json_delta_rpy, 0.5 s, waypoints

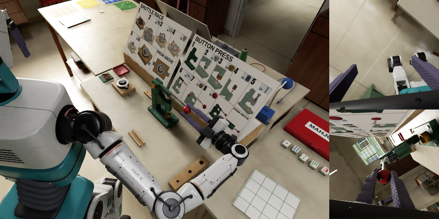R 282 -516 192, 72 70 -1, -46 46 -76, 30. L 379 225 343, 0 0 -100, 0 -100 0, 128. Base. Camera -284 -491 833, 65 8 -75, 12 -99 0

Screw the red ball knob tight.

{"right": {"position": {"x": 0.0, "y": 0.1, "z": 0.6}, "rotation": {"roll": 37.6, "pitch": 30.3, "yaw": 10.6}, "grip": 0.21}, "left": {"position": {"x": -0.1, "y": -0.1, "z": 0.3}}}
